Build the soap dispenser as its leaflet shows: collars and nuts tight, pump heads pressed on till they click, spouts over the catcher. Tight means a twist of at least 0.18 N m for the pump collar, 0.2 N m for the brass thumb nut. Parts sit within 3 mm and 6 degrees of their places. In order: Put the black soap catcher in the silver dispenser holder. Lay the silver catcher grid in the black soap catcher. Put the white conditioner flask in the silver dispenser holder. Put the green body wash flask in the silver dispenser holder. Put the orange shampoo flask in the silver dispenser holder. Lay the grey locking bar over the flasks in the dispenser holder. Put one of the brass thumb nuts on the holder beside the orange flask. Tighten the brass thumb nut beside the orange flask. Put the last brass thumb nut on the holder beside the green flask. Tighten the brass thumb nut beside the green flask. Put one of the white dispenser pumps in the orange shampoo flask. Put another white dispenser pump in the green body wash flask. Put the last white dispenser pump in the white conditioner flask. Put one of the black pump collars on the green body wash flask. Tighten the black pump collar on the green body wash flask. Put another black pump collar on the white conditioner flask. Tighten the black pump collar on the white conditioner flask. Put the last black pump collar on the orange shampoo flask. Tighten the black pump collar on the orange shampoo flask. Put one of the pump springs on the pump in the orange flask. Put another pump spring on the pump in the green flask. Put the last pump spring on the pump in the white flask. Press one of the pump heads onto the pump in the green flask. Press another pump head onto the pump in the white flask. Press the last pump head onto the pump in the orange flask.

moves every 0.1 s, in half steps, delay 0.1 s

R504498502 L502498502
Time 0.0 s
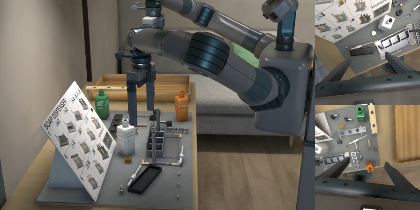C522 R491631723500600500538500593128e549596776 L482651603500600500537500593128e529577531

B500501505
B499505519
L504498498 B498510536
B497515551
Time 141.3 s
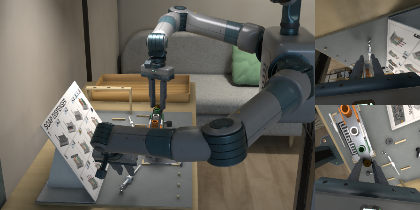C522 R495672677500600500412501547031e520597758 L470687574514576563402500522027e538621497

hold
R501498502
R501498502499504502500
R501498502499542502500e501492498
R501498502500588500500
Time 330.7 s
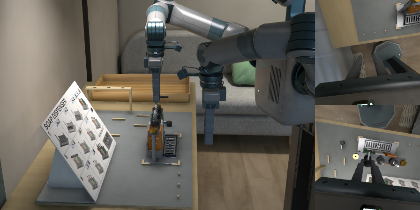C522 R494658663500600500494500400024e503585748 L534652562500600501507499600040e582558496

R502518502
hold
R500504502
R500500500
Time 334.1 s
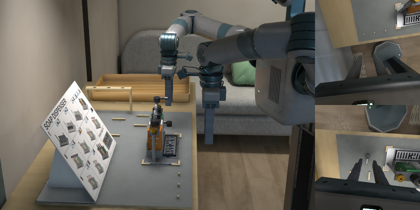C522 R507680705500600500484500401038e535606784 L534652562500600501507499600040e583559496

R504530498
hold
R502502500
hold
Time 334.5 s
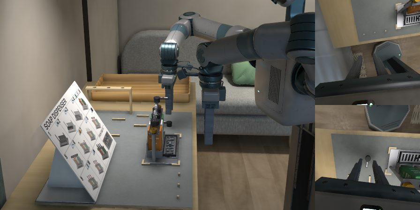C522 R507688705500600501484501401038e534608784 L534652562500600501507499600040e582559496

hold
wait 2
R502512498
R502530496
R502556496
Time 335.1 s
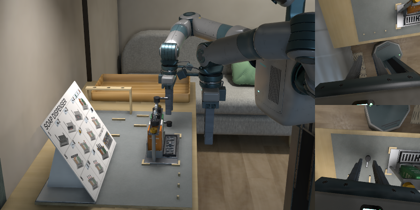C522 R507689705500600501484501401038e534609784 L534652562500600501507499600040e583559496

R502570498
R504570498
R504558498
R504536498
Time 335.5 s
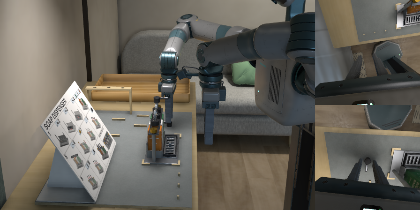C522 R507700704500600501484501401038e531612782 L534652562500600501507499600040e583559496

hold
hold
hold
hold
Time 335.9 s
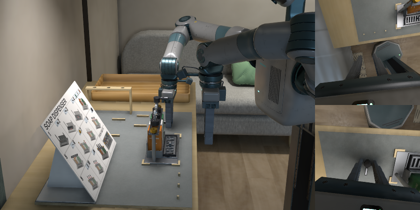C522 R507703704500600501484501401038e531612782 L534652562500600501507499600040e583559496

R502498500500500500462
hold
hold
hold
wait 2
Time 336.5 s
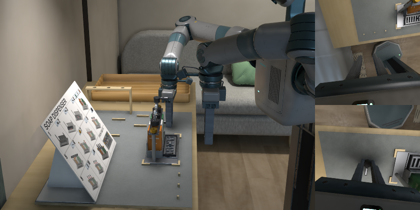C522 R507703704500600501484501401024e531613782 L534652562500600501507499600040e583559496

R502474500500498500500
R502450500500492500500e508480505
R502424498500468500500
R504412498500442500500
R502404498500422500500
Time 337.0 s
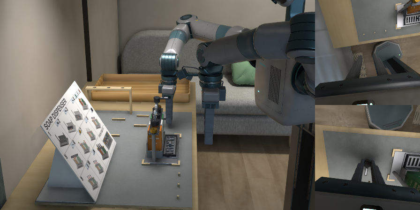C522 R507697704500600500489500401024e532610783 L534652562500600501507499600040e582559496

R502402500500414500500
R502404498500410500500
R502406494500410500500
R501412484502410500500e485462489
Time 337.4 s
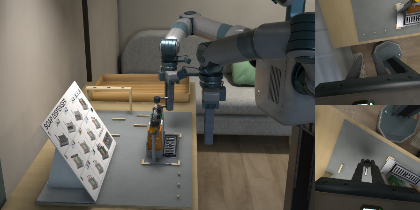C522 R507682704499600500534500406024e535607784 L534652562500600501507499600040e582559496

R496418474502410500500
R493426464502410500500
R491432457500408498500
R490440449500408498500
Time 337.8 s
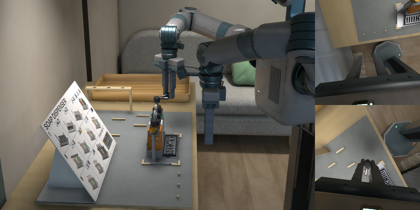C522 R506667700499600500580501440024e530599781 L534652562500600501507499600040e582559496

R488444443500410498500
R487450435500410500500e442454444
R485454429500410500500
R485458423500410500500
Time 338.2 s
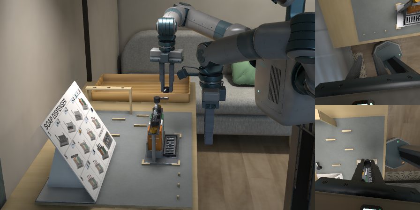C522 R504659692500600500598500481024e523595775 L534652562500600501507499600040e582559496

R482462417500410500500
R482464413498410500500
R484466411498410500500e440468420
R482466411498410500500e444470416
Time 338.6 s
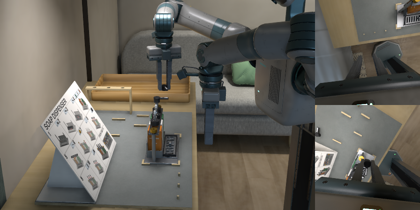C522 R501653679500600500595500532024e513588763 L534652562500600501507499600040e582559496

R482468409498410500500e446472414
R480468409498408500500e448480411
R480470409498408500500e449484409
R480474409500410502500e451490409
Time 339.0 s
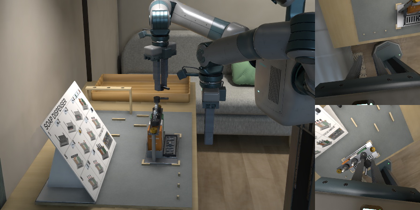C522 R498648664501600500567500575024e504583749 L534652562500600501507499600040e582559496

R482478411500412502500e455494409
R485490423500424502500e462500422
R488498441498440500500
R493504464498462500500
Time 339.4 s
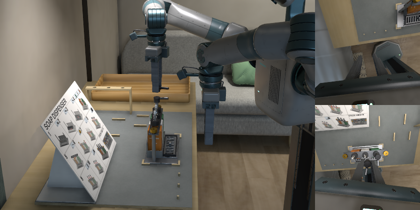C522 R494644650500600500523500597024e497581734 L534653562500600501507499600040e583559496

hold
hold
hold
hold
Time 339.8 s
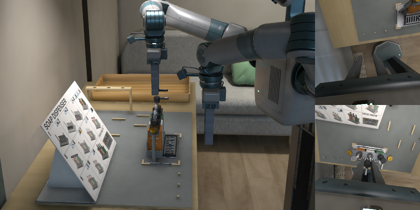C522 R493645645500600500506500600024e495582730 L534652562500600501507499600040e583558496

hold
R503528514
R504554526
R504558528
R503542518
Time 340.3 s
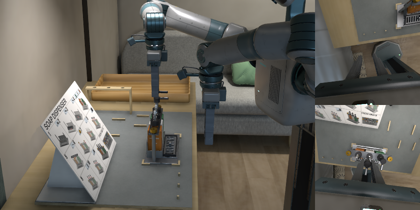C522 R493648647500600500507500600024e495585732 L534652562500600501507499600040e583558496

R503524508
R502514502
R504510500
R504508500
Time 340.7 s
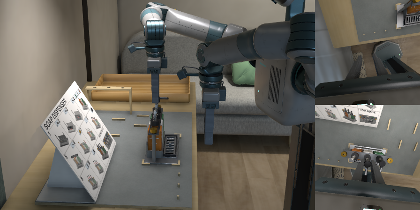C522 R493654649500600500507500600024e495589734 L534652562500600501507499600040e583558496

hold
hold
hold
hold
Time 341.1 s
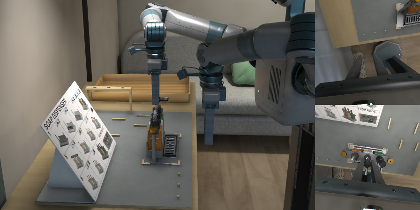C522 R494655649500600500507500600024e495589734 L534652562500600501507499600040e583558496

hold
R500500500
R500504500
R500508502
R502510502
R502510502
hold
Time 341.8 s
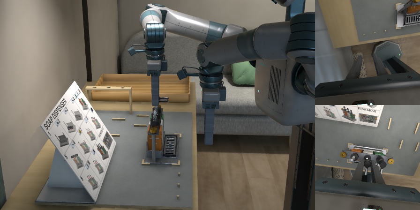C522 R493657649501600500507500600024e495590734 L534652562500600501507499600040e583558496

hold
hold
R502506500
R502512500
R502518500e498504496
